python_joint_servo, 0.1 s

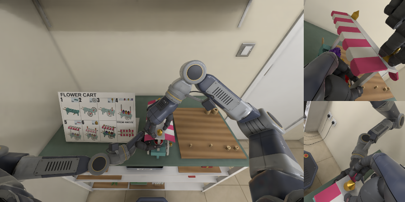R joints 28 82 -60 99 114 -95 -42, 347 -28 256, 0 0 -100, -48 88 0, 35, tips 15 22 124, 24 72 125, 6 71 125, -10 40 66, -22 39 60. L joints 60 73 -132 126 123 24 14, 346 -27 155, -8 -96 -26, -100 8 0, 0, tips 16 -35 124, 17 -55 126, 7 -45 63, -10 -43 56, -22 -42 51. Torso joints 540. Base. Head 0 41. Camera 118 0 609, 75 0 -66, 0 -100 0
right.servo_j([0.491, 1.428, -1.041, 1.728, 1.990, -1.663, -0.735])
right.gripper.move(0.035)
right.move_thumb(0.015, 0.022, 0.124)
right.move_index(0.024, 0.072, 0.125)
right.move_middle(0.006, 0.071, 0.125)
right.move_ring(-0.010, 0.040, 0.066)
right.move_little(-0.022, 0.039, 0.060)
left.servo_j([1.048, 1.277, -2.300, 2.200, 2.142, 0.418, 0.243])
left.gripper.move(0.000)
left.move_thumb(0.016, -0.035, 0.124)
left.move_index(0.017, -0.055, 0.126)
left.move_middle(0.007, -0.045, 0.063)
left.move_ring(-0.010, -0.043, 0.056)
left.move_little(-0.022, -0.042, 0.051)
torso.move(0.540)
base.move(0.000, 0.000, 0.000)
head.move(0.000, 0.721)

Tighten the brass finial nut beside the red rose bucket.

right.servo_j([0.414, 1.460, -1.066, 1.618, 2.074, -1.772, -0.986])
right.move_thumb(0.015, 0.021, 0.125)
right.move_ring(-0.010, 0.040, 0.067)
left.servo_j([1.047, 1.282, -2.298, 2.203, 2.147, 0.419, 0.243])
left.move_thumb(0.019, -0.052, 0.118)
left.move_index(0.019, -0.038, 0.119)
left.move_middle(0.007, -0.045, 0.062)
left.move_ring(-0.010, -0.044, 0.055)
left.move_little(-0.021, -0.042, 0.051)
torso.move(0.539)
